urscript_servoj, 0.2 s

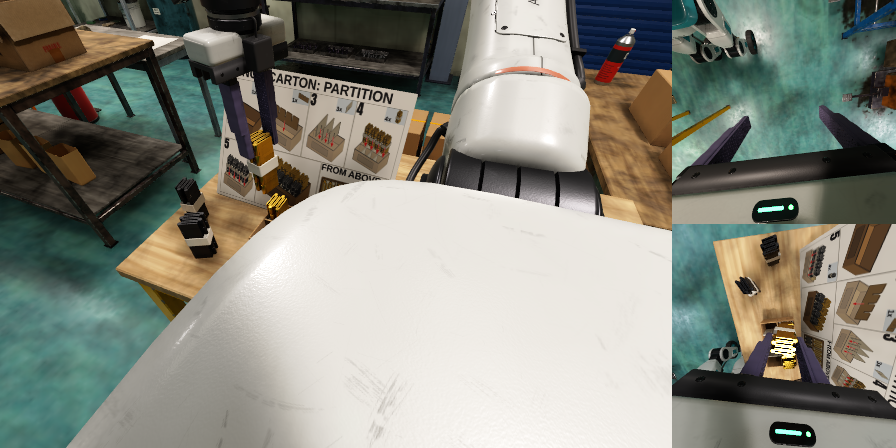R joints -2 114 9 105 -65 89 33, 370 -451 233, 1 0 -100, -27 -96 0, 44. L joints -6 123 21 89 123 -103 10, 376 462 346, 0 0 -100, 0 100 0, 128. Torso joints 383. Base. Head -70 46. Camera 98 -76 503, 24 -65 -72, -94 -34 0
servoj([-0.0374, 1.9953, 0.1502, 1.8348, -1.1388, 1.5464, 0.5803]) # right
rq_move(168) # right
servoj([-0.1045, 2.1404, 0.3704, 1.5449, 2.1495, -1.7901, 0.1790]) # left
rq_move(0) # left
set_torso([0.383])
set_base([0.000, 0.000, 0.0000])
set_head([-1.2192, 0.8021])

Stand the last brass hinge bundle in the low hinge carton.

servoj([0.2294, 1.9000, -0.0185, 1.9389, -1.1968, 1.6509, 0.4772]) # right
rq_move(188) # right
servoj([-0.1026, 2.1388, 0.3692, 1.5464, 2.1472, -1.7897, 0.1789]) # left
set_base([0.000, 0.000, 0.0001])
